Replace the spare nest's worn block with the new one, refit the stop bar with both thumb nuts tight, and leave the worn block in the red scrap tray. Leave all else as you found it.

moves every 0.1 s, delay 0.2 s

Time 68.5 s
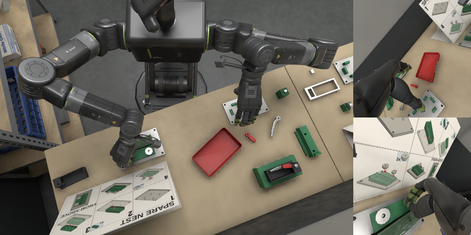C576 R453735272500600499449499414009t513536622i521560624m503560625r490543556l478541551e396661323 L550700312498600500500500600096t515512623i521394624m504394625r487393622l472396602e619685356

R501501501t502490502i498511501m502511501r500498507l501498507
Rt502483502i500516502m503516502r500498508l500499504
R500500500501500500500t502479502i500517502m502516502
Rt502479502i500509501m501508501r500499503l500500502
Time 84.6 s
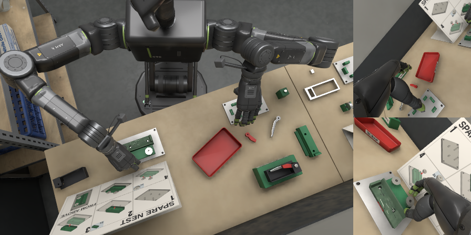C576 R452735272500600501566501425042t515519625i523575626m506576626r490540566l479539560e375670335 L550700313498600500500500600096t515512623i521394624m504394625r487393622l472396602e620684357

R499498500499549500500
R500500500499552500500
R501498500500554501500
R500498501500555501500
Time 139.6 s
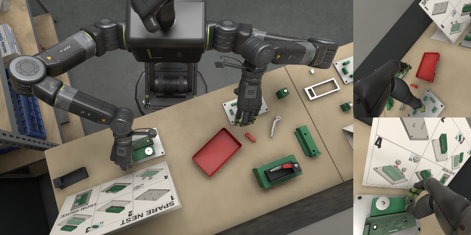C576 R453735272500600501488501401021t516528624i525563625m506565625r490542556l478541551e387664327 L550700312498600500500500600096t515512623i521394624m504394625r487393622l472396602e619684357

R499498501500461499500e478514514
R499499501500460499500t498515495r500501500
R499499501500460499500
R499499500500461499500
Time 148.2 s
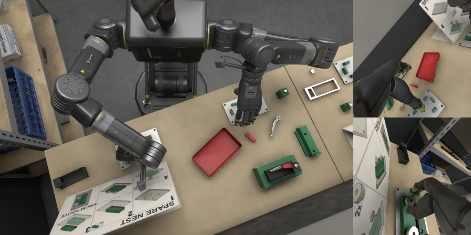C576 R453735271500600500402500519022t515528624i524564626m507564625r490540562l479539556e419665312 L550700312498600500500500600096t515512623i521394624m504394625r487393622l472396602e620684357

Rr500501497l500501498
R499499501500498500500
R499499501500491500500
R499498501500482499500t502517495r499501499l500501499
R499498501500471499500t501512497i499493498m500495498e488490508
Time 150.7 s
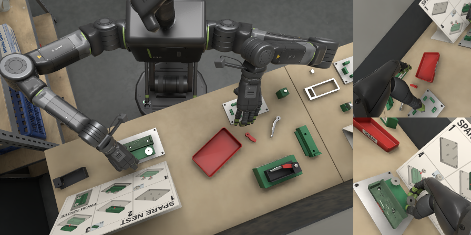C576 R451735272500600501579501438021t515528624i523564625m506564625r490542556l478542551e372679333 L550700312498600500501500600096t515512623i521394624m504394625r487393622l472396602e619684356

R500499501500460500500
R500499501500460500500
R500499501500460499500e521510478
R500499501500461499500
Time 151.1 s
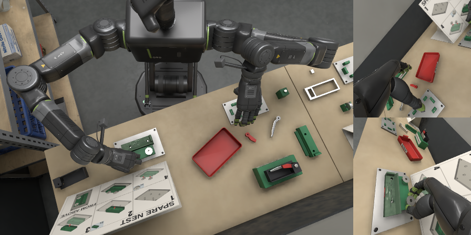C576 R451735272499600501598501482021t515528624i523564625m506564625r490542556l478542551e375686328 L550700312498600500500500600096t515512623i521394624m504394625r487393622l472396602e619684357

R500499501500461500500
R500499501499460500500e532504477
R500499501499460500500
R500499501499460501500e536497480
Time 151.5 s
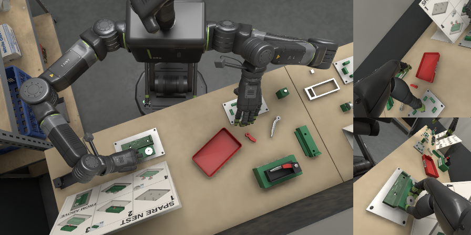C576 R451735271500600501591499543021t515528624i523564625m506564624r490542556l478542551e387691317 L550700312498600500500500600096t515512623i521394624m504394625r487393622l472396602e619684356

R500500501500462501500
R500497501500469501500e528495487
R499496501500479501500
R499496502500489501500t501517495i499490497m501494498
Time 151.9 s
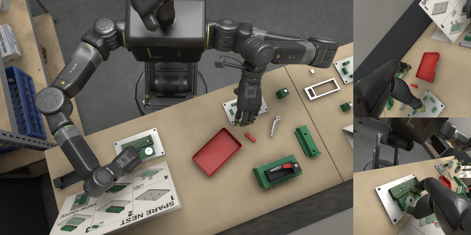C576 R451735271500600500560500580021t515528624i523564625m505564624r490542556l478542551e397690312 L550700312498600500500500600096t515512623i521394624m504394625r487393622l472396602e620684357

Rt500516495
R499499501t500512497i499493498m500497499r500501499
Rm500496499
hold
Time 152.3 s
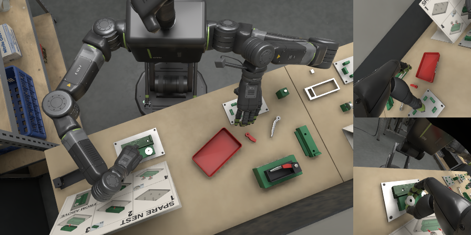C576 R451734271500600501543499590021t514528624i524564625m506564625r490542556l478542551e402689310 L550700312498600500500500600096t515512623i521394624m504394625r487393622l472396602e620684357

hold
R499494501
R498489501
R496485500
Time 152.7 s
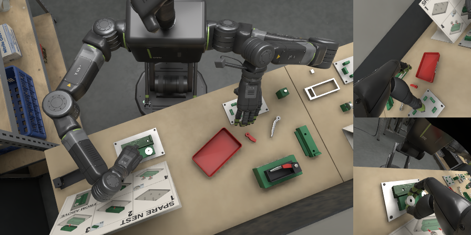C576 R451734271500600501544500590022t514528624i524564625m507564625r490543555l478542551e402689309 L550700312498600500500500600096t515512623i521394624m504394625r487393622l472396602e620684357

R492485499
R482491497t502513497i499492498m500494498
R471498496t502515496i498491497e489498505
R464502494t503517495i498490497m499493497
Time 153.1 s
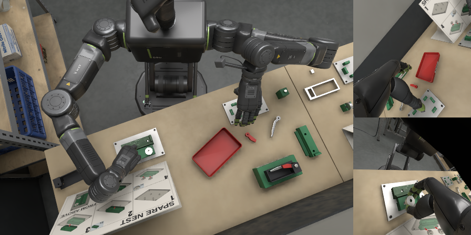C576 R450730271500600500544500590022t514528624i524564625m507564625r490543555l478542551e402687310 L550700312498600500500500600096t515512623i521394624m504394625r487393622l472396602e620684357

R464502494
R466502494
R467504494t501512497i499493498m500496499e494499504
R473510495
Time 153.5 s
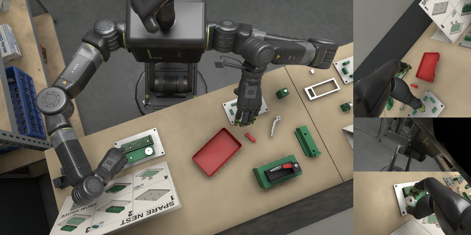C576 R437730268500600501544499590021t515528624i524564625m506564625r490543555l478542551e397688312 L550700312498600500500500600096t515512623i521394624m504394625r487393622l472396602e619685356

R481516496t501513497i499492498
R490523499t501515496i499490497m500494498
R496522501t502517495m500493497
R499518502
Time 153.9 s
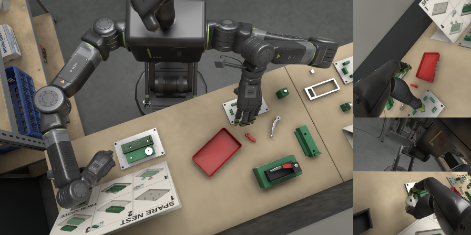C576 R426735266500600501544499590021t515528624i524565625m506564625r490543555l478542551e395690313 L550700313498600500500500600096t515512623i521394624m504394625r487393622l472396602e620684357

R499512501499500500500t502514496i498491497m500495498e499503500
R500506501t501511497i498492498m500496499
hold
hold
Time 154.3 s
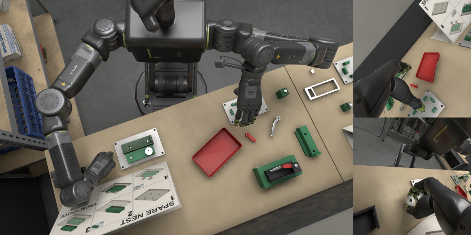C576 R425742266500600500544500590021t515528624i524564625m506564625r490543555l478542551e394693313 L550700312498600500500500600096t515512623i521394624m504394625r487393622l472396602e620684357

hold
R500500501
R500501501
R500501501
R499501501
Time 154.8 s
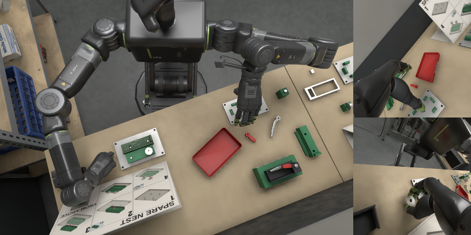C576 R425743266500600500544500590022t515528624i524564626m506564625r490543555l478542551e394692313 L550700312498600500500500600096t515512623i521394624m504394625r487393622l472396602e620684357

hold
hold
hold
Rt501506499i499496499m500498499
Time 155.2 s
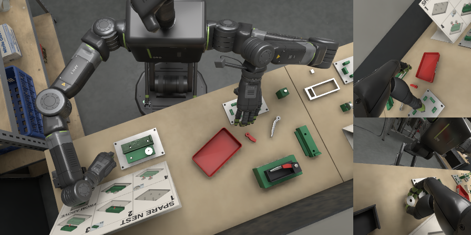C576 R425744266500600500544500590022t515528624i524564626m506564625r490543555l478542551e394693313 L550700312498600500500500600096t515512623i521394624m504394625r487393622l472396602e620684357

Rt501500500i500499500m500499500
Rt500499500i500501500m500501500
Rt500499500i500502500m500502500
Rt500499500i500502500m500503500
Rt500498500i500503500m500503500
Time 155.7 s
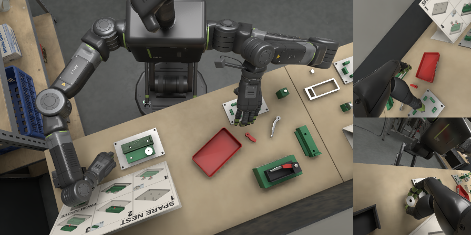C576 R425744266500600500544500590025t515526625i524566626m506565625r490543555l478542551e394693313 L550700312498600500500500600096t515512623i521394624m504394625r487393622l472396602e620684357

Rt500492500i500508500m500509500r500498504l500499503
Rt500494500r500499503
Rr500498506l501498506
Rl500499503
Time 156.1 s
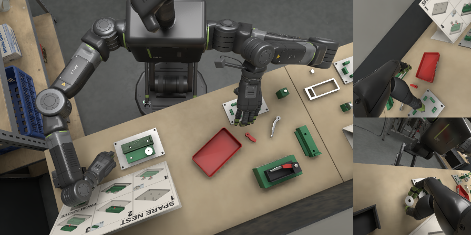C576 R425744266500600500544500590032t515523625i524570626m506570625r490542556l478542551e394693313 L550700312498600500500500600096t515512623i521394624m504394625r487393622l472396602e620684357

Rl500500503
Rr500500502l500500502
Rr500500502
Rr500500502
Rr500500502l500500501
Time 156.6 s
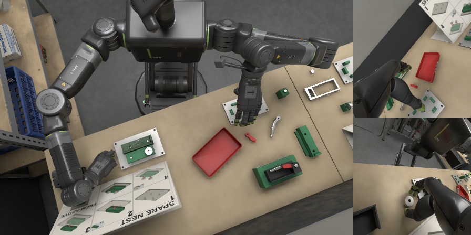C576 R425744266500600500544500590041t515519625i524575626m506575625r490541563l478540558e394693313 L550700312498600500500500600096t515512623i521394624m504394625r487393622l472396602e620684357

Rr500500502
Rl501499501
R500497501
R500485502500503500500
R502471502500508500500
R504468502500515500500
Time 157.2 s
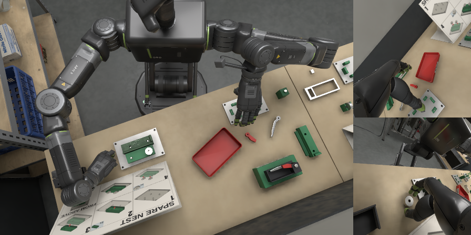C576 R425743266500600500544500590041t515519625i524575626m506575625r490540566l479539559e394693313 L550700312498600500500500600096t515512623i521394624m504394625r487393622l472396602e620684357

R508475503500522500500e488488509
R511485504500531500500
R515491505500537500500
R516493505500541499500e470496523
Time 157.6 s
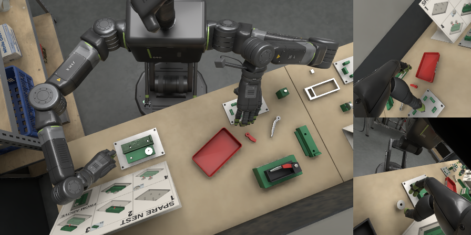C576 R428732266499600500564500577041t515519625i524575626m506575625r490540566l479539559e391688315 L550700312498600500500500600096t515512623i521394624m504394625r487393622l472396602e620684357

R517493506499542499500
R517494506499542500500
R518495506500543499500e475492526
R518495505500542499500
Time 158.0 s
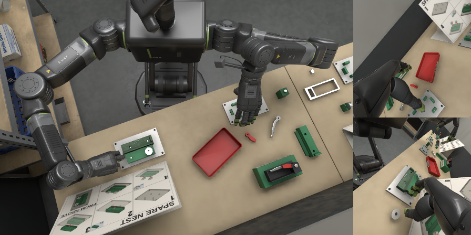C576 R434730269499600500595501530041t515519625i524575626m506575625r490540566l479539559e380686324 L550700312498600500500500600096t515512623i521394624m504394625r487393622l472396602e619684357

R519495505499542500500
R520496506499542500500e490481519
R520496506499542499500
R518496505499540499500
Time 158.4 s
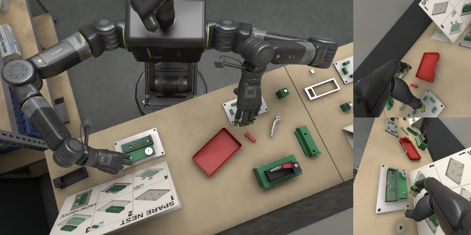C576 R443728271499600501594501465041t515519625i524575626m506575625r490540566l479539559e371680335 L550700312498600500500500600096t515512623i521394624m504394625r487393622l472396602e620684357

R516498505500538499500e509470506
R515498504500537500500
R514499505500536500500e518472497
R515498505500538500500e521480490
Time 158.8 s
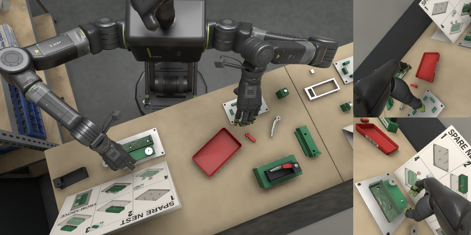C576 R450728273500600501567501426041t515519625i524575626m506575625r490540566l479539559e372671338 L550700312498600500500500600096t515512623i521394624m504394625r487393622l472396602e620684357

R516498506500540500500
R516499506500541500500
R517498505499542500500
R517499505499542500500e551476480
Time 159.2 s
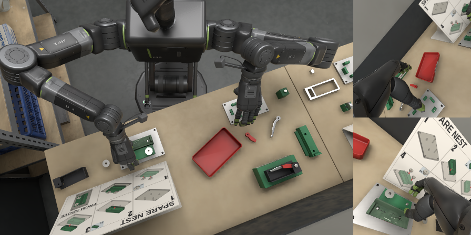C576 R457727275500600501512501401041t515519625i524575626m506575625r490540566l479539559e385659332 L550700312498600500500500600096t515512623i521394624m504394625r487393622l472396602e619684357

R517498505500543500500
R516499506500543500500
R514501506500542500500e554491485
R512502505500542500500e547502484
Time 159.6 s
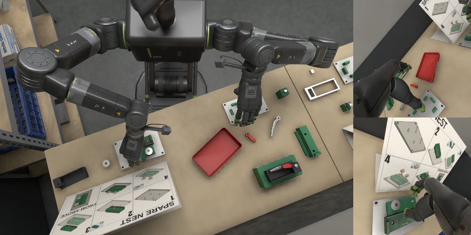C576 R464727276501600500461501408041t515519625i524575626m506575625r490540566l479539559e400653326 L550700312498600500500500600096t515512623i521394624m504394625r487393622l472396602e620684357

R508504503500542500500e538512482
R505507503501542500500
R503507502500542500500
R503507503500539500500e531510490
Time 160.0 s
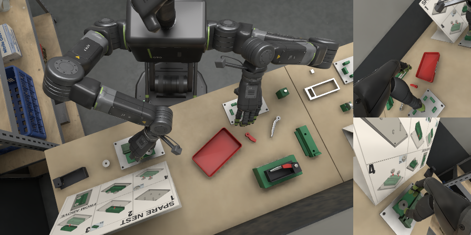C576 R469729277501600500413501451041t515519625i524575626m506575625r490540566l479539559e422654318 L550700312498600500500500600096t515512623i521394624m504394625r487393622l472396602e619684356

R503506502500534500500
R502506502500527500500e520508495
R501509501500520500500
R500508500500513500500
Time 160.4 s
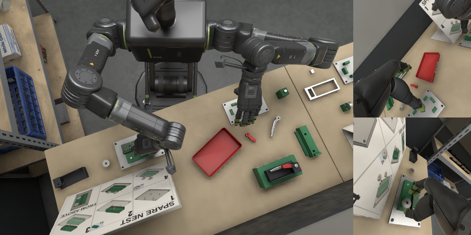C576 R470732277500600500400500494041t515519625i524575626m506575625r490540566l479539559e430657315 L550700312498600500500500600096t515512623i521394624m504394625r487393622l472396602e619684357

R499503501500506500500
hold
hold
hold
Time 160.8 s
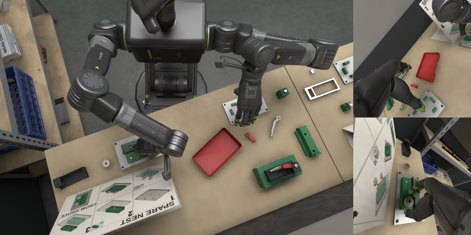C576 R470735277500600500401500510041t515519625i524575626m506575625r490540566l479539559e434660314 L550700312498600500500500600096t515512623i521394624m504394625r487393622l472396602e619684356

R499502500
R499504500
R499505501
R499504501
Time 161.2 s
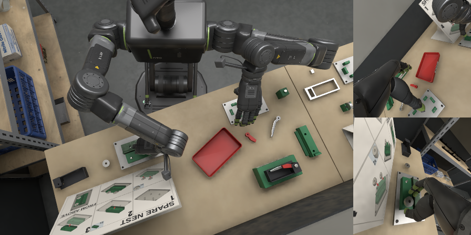C576 R470735277500600500400500510041t515519625i524575626m506575625r490540566l479539559e433660314 L550700312498600500500500600096t515512623i521394624m504394625r487393622l472396602e619684356

R499503501
hold
hold
hold
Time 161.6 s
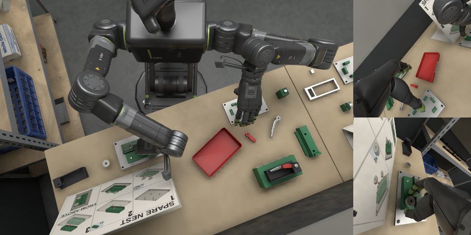C576 R470737277500600500400500510041t515519625i524575626m506574625r490540566l479539559e434661313 L550700312498600500500500600096t515512623i521394624m504394625r487393622l472396602e619685356

Rt500505500i500494500m500496501
hold
Rt500505500i500493500m500495500
Rt500505500i500493500m500494500
Rt500504500i500493500m500494500
Rt500505500m500494500
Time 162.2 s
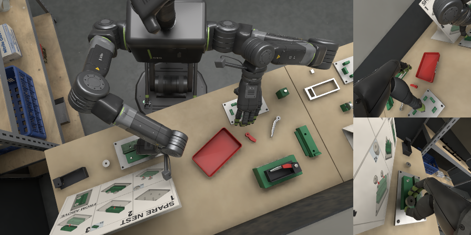C576 R470737277500600500400500510031t515523625i524569626m506570626r490540566l479539559e434662313 L550700312498600500500500600096t515512623i521394624m504394625r487393622l472396602e619685356

Rt500500499i500499499
Rt501516496i499490497m500493497r500500499l500500499
R500499501t503530489i497483494m500486493r500500497l500500497
Rt503530489i497483494
Rt503529489i497483494m499486493r500500497l501500497
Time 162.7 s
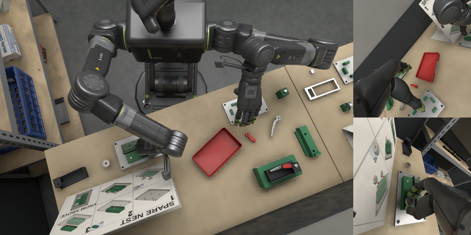C576 R470737277500600500400500510022t515527624i524564626m506564626r490540565l479539559e434662313 L550700312498600500500500600096t515512623i521394624m504394625r487393622l472396602e619685356

Rr500500497
Rr500500497l501501498
Rm500486494r500500497l500500498
hold
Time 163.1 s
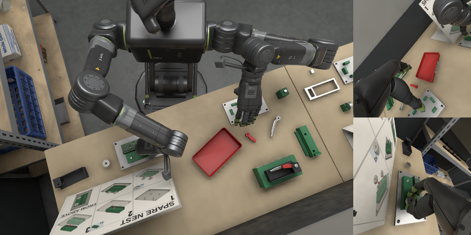C576 R470737277500600500400500510020t515529624i525563626m505564625r490540561l479539555e434662313 L550700312498600500500500600096t515512623i521394624m504394625r487393622l472396602e619685356

Rr500501497l500500498
R499498501500496500500
R499499502500492500500
R499499502500487500500r499501499l500501499
R499498501500483500500
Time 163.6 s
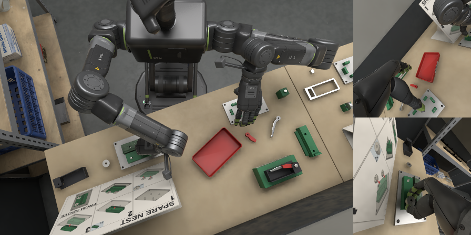C576 R470737277500600500400500506020t515529624i525563626m506564625r491541558l479540552e434661313 L550700312498600500500500600096t515512623i521394624m504394625r487393622l472396602e619685356

R499499501500481500500
R499499501500481499500r500501499l500501499e493492504
R499498501500481499500
R499498502500481500500r500501499
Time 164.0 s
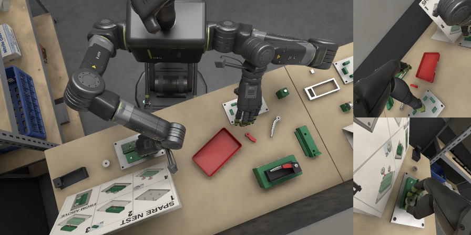C576 R471737277500600500401500483020t516529624i525563626m506564625r490542557l479541551e431660314 L550700312498600500500500600096t515512623i521394624m504394625r487393622l472396602e619685356

R499499501500481500500
R499498501500481500500t502531488i496482494m500486494e485501500
R499498501500480500500t502529489e481506498
R499499501500481500500
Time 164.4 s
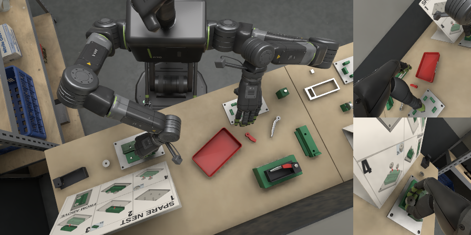C576 R471737278500600500409500458020t516529624i525563626m506564625r490543556l478541551e427657316 L550700312498600500500500600096t515512623i521394624m504394625r487393622l472396602e619684357

R499499501500481500500t503532487i497480493m500484493
R499498501500481500500t502529489i497483494m500487494
R499499501500481499500
R499499501500481499500
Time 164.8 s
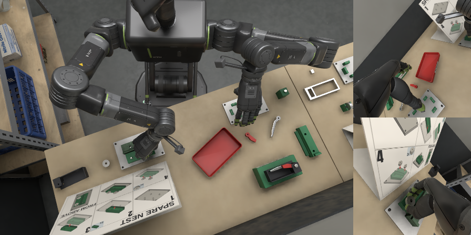C576 R471737278500600501424500435020t516528624i525563626m506564625r490543556l478541551e421658315 L550700312498600500500500600096t515512623i521394624m504394625r487393622l472396602e620684357

R499498501500481500500
R499498501500481500500
R499499501500485500500
R499499502499489499500
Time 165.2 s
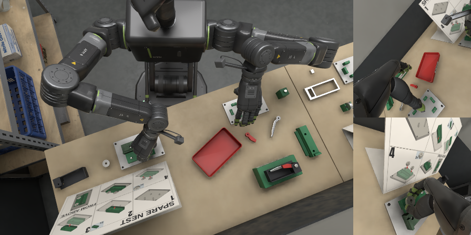C576 R470737278500600501445500417020t516528624i524563626m506564625r490543556l478541551e414658317 L550700312498600500500500600096t515512623i521394624m504394625r487393622l472396602e620684357

R499499501500494499500
R499499501500497500500
Rt502533486i497480492m499485493
Rt502529489i497483494m500487495
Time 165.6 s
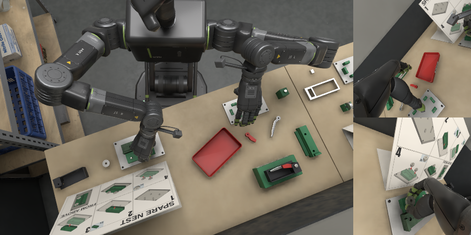C576 R470737278500600500457501410020t516528624i524563626m506564625r490543556l478541551e409659318 L550700312498600500500500600096t515512623i521394624m504394625r487393622l472396602e620684357

Rm500487494
R498498501t501515496i498492498m500493498
Rt501500500i500499500m499500500
R498497501t500499500i500501500m500501500
R499497501t500499500i500501500m500501500
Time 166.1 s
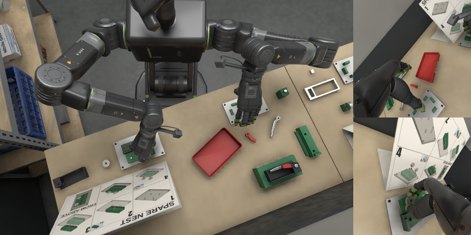C576 R470737278500600500457500410021t515528624i525563626m506564626r490543556l478541551e409659318 L550700312498600500500500600096t515512623i521394624m504394625r487393622l472396602e620684357

R499497502t500499499i499502499m500502499
Rt500498499i499502499m500503499
Rt500494500i499509499m500507500r500500503l500500502
Rt500496500i499508499m500505500r500499504l500499503
